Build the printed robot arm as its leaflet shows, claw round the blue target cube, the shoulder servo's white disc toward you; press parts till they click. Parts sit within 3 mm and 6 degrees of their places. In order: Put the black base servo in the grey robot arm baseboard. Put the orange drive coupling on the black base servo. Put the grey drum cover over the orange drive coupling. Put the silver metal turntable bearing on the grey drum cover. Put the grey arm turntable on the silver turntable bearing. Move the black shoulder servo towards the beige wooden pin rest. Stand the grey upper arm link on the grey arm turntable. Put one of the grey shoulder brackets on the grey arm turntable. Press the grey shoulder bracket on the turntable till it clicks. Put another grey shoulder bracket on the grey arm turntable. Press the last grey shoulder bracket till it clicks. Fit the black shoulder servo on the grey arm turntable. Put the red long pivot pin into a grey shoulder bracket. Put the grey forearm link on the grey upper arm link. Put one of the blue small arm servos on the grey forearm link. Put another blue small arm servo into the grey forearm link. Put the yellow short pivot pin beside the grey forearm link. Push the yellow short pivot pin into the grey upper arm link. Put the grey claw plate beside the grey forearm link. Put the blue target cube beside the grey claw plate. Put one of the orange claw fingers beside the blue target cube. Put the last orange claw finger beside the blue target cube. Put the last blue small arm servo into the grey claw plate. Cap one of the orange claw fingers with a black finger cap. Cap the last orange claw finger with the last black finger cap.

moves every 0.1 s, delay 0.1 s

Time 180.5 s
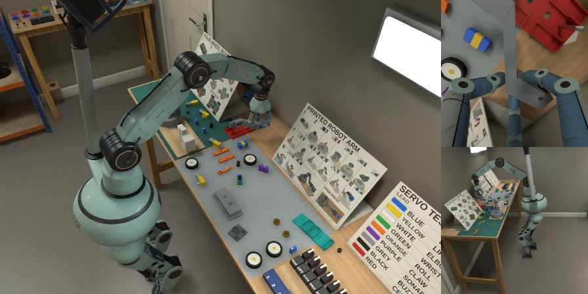C544 R544762559500600500583500555026t500480646i520511646m482511646e477664517

B455499500
B458499500
B470499500
B487500500
hold
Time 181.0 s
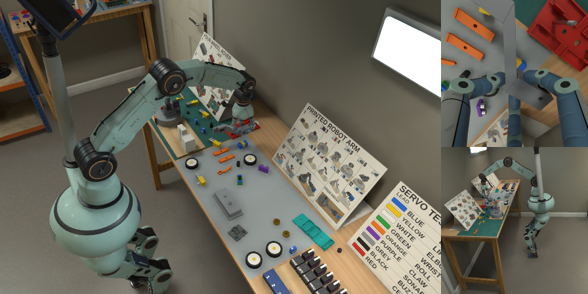C544 R525760549501600501583499555026t500480646i520511646m482511646e459664507

Rt500510496i482491491m516495493
hold
hold
hold
hold
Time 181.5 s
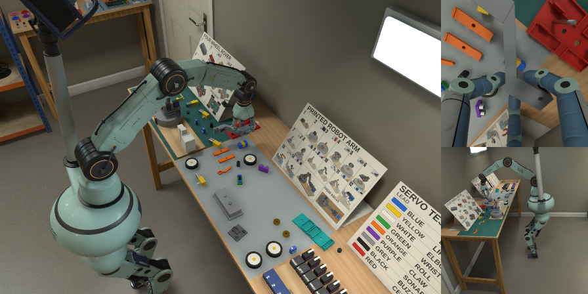C544 R526761549501600500583499555027t500480646i520511646m481511646e459664507

hold
R499494500
R497488501501499499500
R492480503502496497500
R484474505503492494500
